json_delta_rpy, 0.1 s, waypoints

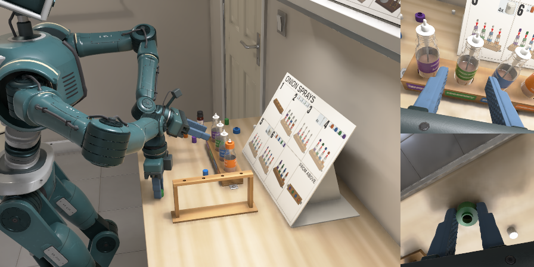R 344 -211 866, 0 0 -100, 26 96 0, 26. L 511 -38 950, 88 -1 -48, -1 -100 0, 49. Base. Camera 301 -1313 1575, 14 89 -44, 98 -17 -4

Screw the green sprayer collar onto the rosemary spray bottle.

{"right": {"position": {"x": -0.3, "y": 0.2, "z": -0.9}, "rotation": {"roll": 0.0, "pitch": 0.0, "yaw": -0.1}, "grip": 0.00}, "left": {"position": {"x": 0.1, "y": -0.1, "z": -0.1}}, "base": {"forward": 0.0, "left": 0.2, "turn_left": 0.0}}
